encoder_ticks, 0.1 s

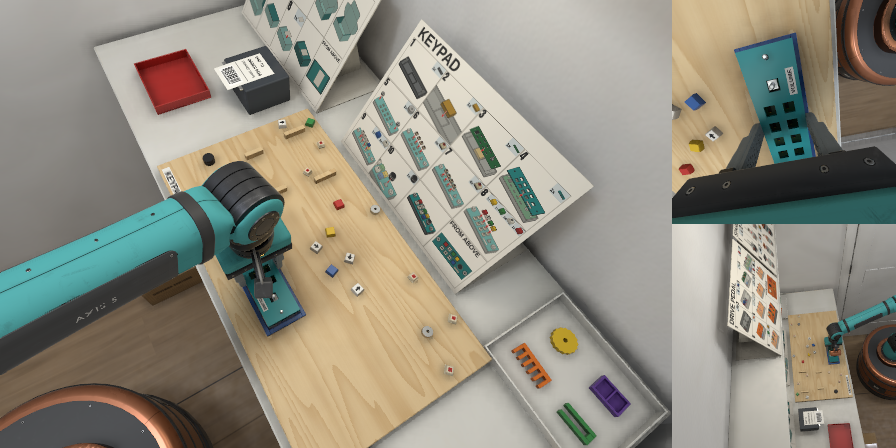R joints -11 -2 107 0 74 -77, 621 108 58, 0 0 -100, -100 4 0, 59. Camera 549 -165 721, 31 37 -87, 84 -54 7
1925,2028,3268,2049,2894,1171,59

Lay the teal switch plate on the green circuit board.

1925,2029,3275,2049,2885,1171,49
